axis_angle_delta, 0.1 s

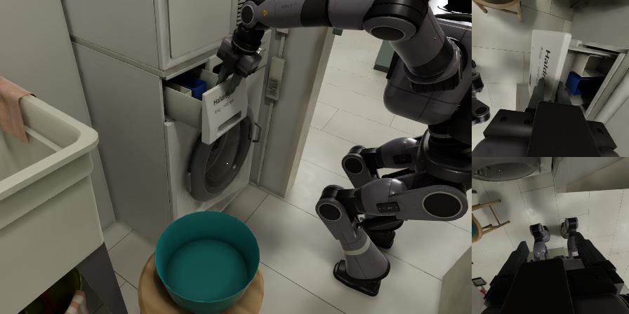R 341 0 938, 0 0 -100, 0 -100 0, 94. L 496 434 838, 34 0 -94, 94 0 34, 24. Camera 80 1076 1218, 38 -68 -63, -83 -55 8

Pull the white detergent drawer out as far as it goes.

right position: 0.0 0.0 0.0
left position: -0.6 0.0 -0.1; rotation: -0.49 -0.74 -0.47 0.2; gripper: 2.0
